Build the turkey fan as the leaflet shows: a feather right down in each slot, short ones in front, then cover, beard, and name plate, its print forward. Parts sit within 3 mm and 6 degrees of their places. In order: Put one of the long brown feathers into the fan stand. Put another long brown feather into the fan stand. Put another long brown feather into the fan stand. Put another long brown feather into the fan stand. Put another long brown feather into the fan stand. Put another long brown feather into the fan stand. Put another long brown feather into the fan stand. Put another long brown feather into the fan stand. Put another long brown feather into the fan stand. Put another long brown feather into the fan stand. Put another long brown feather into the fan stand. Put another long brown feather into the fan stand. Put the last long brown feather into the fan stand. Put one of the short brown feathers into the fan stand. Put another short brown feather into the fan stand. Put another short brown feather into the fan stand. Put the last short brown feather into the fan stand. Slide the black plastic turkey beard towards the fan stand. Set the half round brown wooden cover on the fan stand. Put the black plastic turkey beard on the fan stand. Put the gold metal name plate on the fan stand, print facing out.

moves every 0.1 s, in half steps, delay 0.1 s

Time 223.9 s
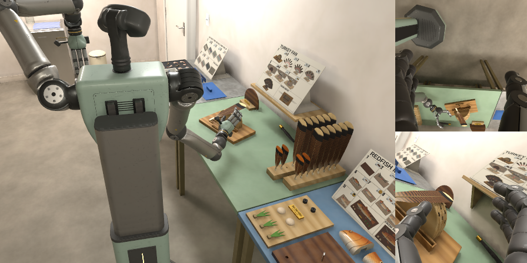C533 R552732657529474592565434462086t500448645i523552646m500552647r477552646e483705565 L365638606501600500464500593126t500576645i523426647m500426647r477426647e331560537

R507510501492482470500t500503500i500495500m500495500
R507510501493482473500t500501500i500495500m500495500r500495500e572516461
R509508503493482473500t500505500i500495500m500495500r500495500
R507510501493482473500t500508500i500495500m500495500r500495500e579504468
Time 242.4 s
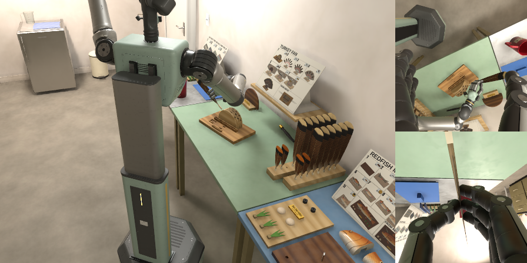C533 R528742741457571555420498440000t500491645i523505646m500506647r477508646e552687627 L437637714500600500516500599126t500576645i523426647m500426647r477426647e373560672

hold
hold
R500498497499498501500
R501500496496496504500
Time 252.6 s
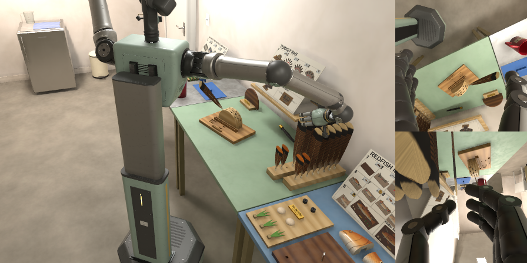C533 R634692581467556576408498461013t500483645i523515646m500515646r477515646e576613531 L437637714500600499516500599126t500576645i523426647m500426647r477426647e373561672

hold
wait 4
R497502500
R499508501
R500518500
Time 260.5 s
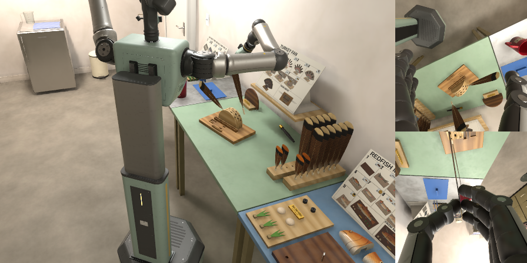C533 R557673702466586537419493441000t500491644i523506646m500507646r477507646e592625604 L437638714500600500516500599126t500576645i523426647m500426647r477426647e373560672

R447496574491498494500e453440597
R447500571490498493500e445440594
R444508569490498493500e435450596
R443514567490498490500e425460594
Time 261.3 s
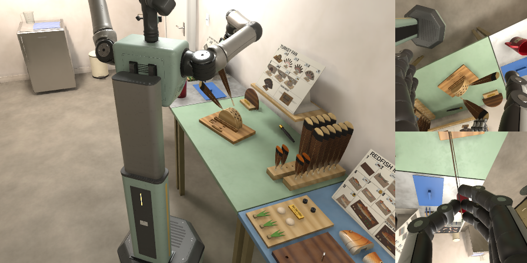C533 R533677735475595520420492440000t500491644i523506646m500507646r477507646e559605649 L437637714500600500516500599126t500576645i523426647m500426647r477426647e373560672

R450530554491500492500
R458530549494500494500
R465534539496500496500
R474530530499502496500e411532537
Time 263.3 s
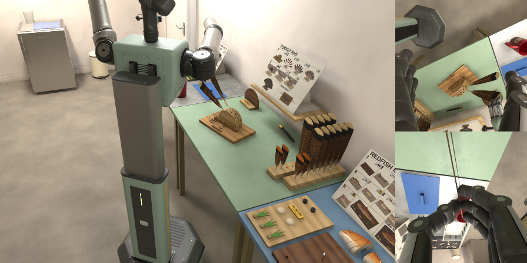C533 R520692753480598510420490440000t500491644i523505646m500506646r477508647e522616668 L436638714500600499516500599126t500576645i523426647m500426647r477426647e373561672

R507502487
hold
R500498492m500496498r500496498
hold
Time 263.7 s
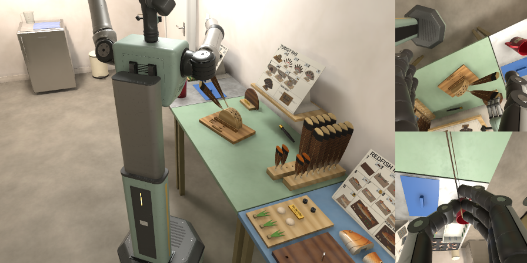C533 R521693752480597510421490440000t500491644i523505646m500506646r477508647e523616667 L436638714500600499516500599126t500576645i523426647m500426647r477426647e373561672

hold
hold
hold
R501498490
R501498487
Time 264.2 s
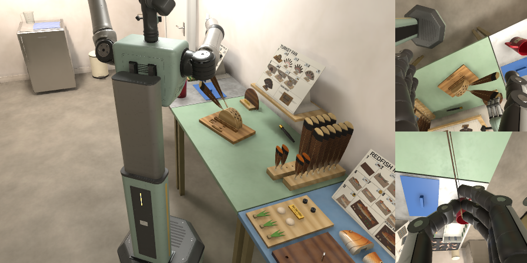C533 R521693752480597510421490440000t500491644i523505646m500506646r477507646e524616667 L436638714500600499516500599126t500576645i523426647m500426647r477426647e373561672

R504498487
hold
hold
R498500493
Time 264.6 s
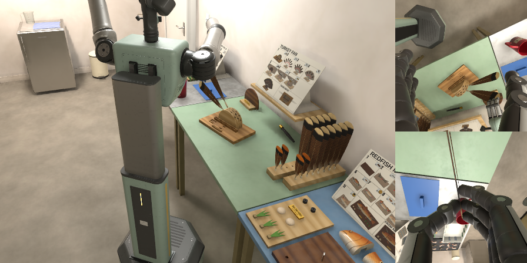C533 R521693751480597510421489440000t500491644i523505646m500506646r477507646e525615667 L437638714500600499516500599126t500576645i523426647m500426647r477426647e373561672

hold
R498498493
R499496496
R497498497499500501500
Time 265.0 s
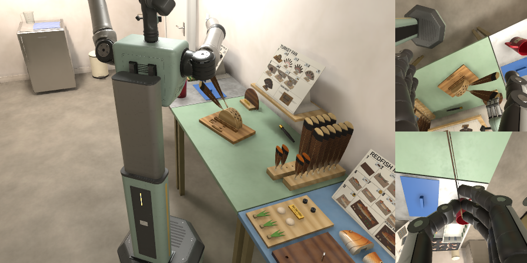C533 R521693751480597510421489440000t500491644i523505646m500506646r477507646e524615667 L436638714500600499516500599126t500576645i523426647m500426647r477426647e373561672

R494500497499498504500
R493502496
R496502496500498503500
hold
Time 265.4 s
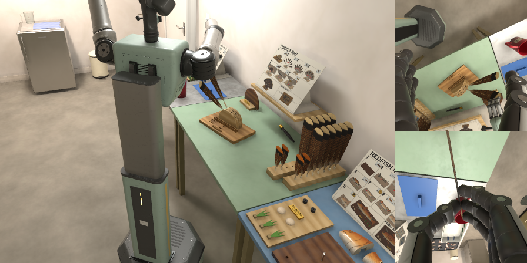C533 R520693752478597509421487439000t500491644i523505646m500506646r477507646e522617668 L436638714500600499516500599126t500576645i523426647m500426647r477426647e373561672

hold
R498498493
R500500492
R501502490
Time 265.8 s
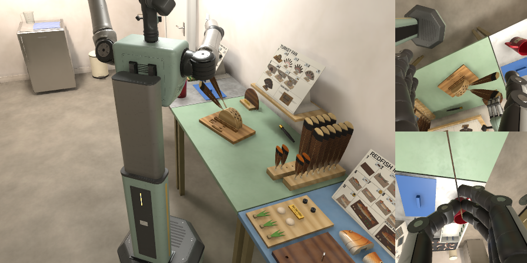C533 R520694752477597508422487439000t500491644i523505646m500506646r477507646e522617668 L436638714500600499516500599126t500576645i523426647m500426647r477426647e373561672

R503504489
R503504489
R503504489
R503504486
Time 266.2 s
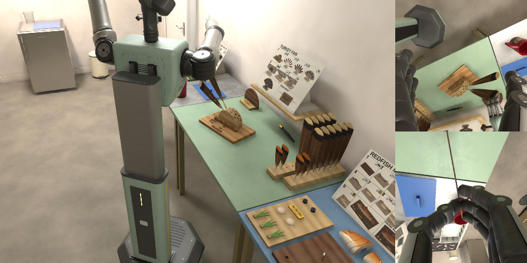C533 R520695752477597508422487439000t500491644i523505646m500506646r477507646e523617668 L436638714500600499516500599126t500576645i523426647m500426647r477426647e373561672

R504506487
R504504487
R504506487
R504506487
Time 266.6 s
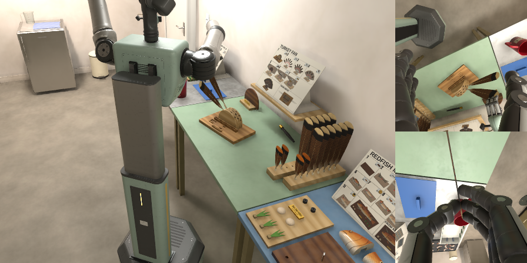C533 R521696751477597508422487439000t500491644i523505646m500506646r477507646e526617667 L436638714500600499516500599126t500576645i523426647m500426647r477426647e373561672

R504506487t500506498i500497499r500496498
R504504487
R504506487
R504506487
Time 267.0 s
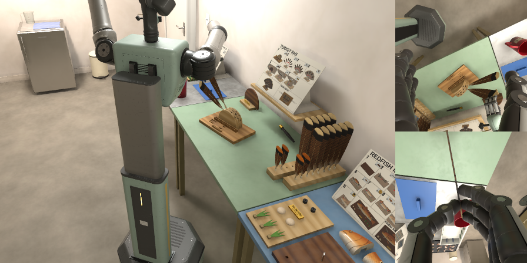C533 R522697749477597508422487439000t500491644i523505647m500506646r477507646e528617666 L436638714500600499516500599126t500576645i523426647m500426647r477426647e373561672

R504506487
R504504487
R504504487
R504506487
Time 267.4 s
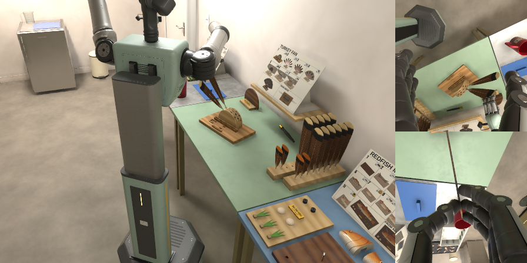C533 R522699748477597508422487439000t500491644i523505647m500506646r477507646e531617666 L437638714500600499516500599126t500576645i523426647m500426647r477426647e373561672

R504506487
R504506487
R500498494
hold
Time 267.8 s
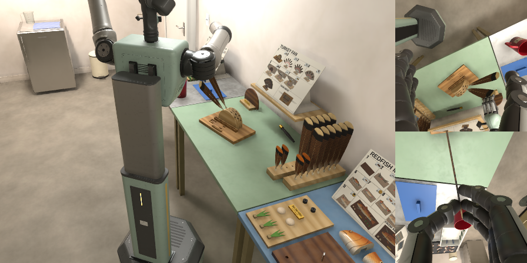C533 R523700747477597509422487439000t500491644i523505647m500506646r477507646e533617665 L436638714500600499516500599126t500576645i523426647m500426647r477426647e373561672

hold
hold
hold
hold
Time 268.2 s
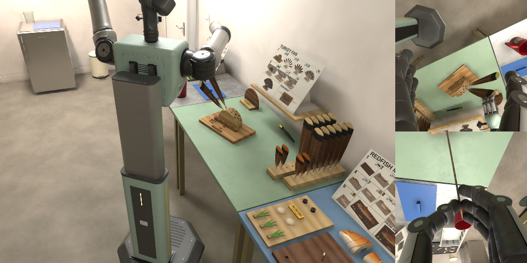C533 R523699748477597508422487439000t500491644i523506647m500506646r477507646e532617665 L437638714500600499516500599126t500576645i523426647m500426647r477426647e373561672

hold
hold
R501500493
R503502491
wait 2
R503504491
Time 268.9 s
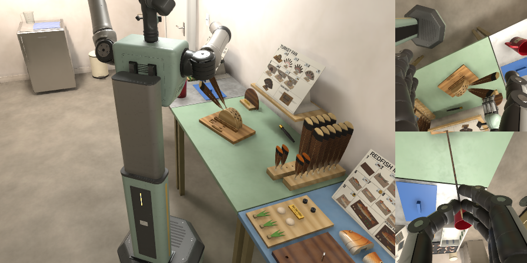C533 R523700748477597508422487439000t500491644i523506647m500506646r477507646e532617665 L436638714500600499516500599126t500576645i523426647m500426647r477426647e373561672

R504504490
R504504490
R500498494
hold
hold
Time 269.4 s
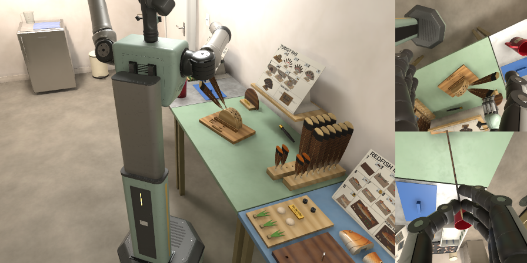C533 R523700748477597508422487439000t500491644i523506647m500506646r477507646e532617665 L436638714500600499516500599126t500576645i523426647m500426647r477426647e373561672

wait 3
Rt500504498i500497499m500497499r500497499
Rt500501500i500499500m500499500r500499500
Rt500499500i500501500m500501500r500501500
hold
Rt500499500i500501500m500501500r500501500
Rt500499500i500501500m500501500r500501500
Rt500496500i500504500m500503500r500503500
